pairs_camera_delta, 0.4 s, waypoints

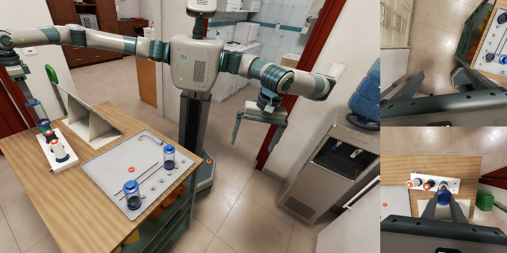R -747 -124 813, -8 80 60, -70 -47 54, 37. L 234 68 660, -8 80 60, -97 -20 15, 128. Base. Camera 727, 8 -80 -60

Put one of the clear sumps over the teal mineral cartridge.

R: position x=-7 y=+59 z=+44 rotation rx=-0.1 ry=+0.0 rz=+0.0 grip=-6 | L: position x=+0 y=+0 z=+0 rotation rx=+0.0 ry=+0.0 rz=+0.0 | base forward=+0 left=+0 turn_left=+0.0
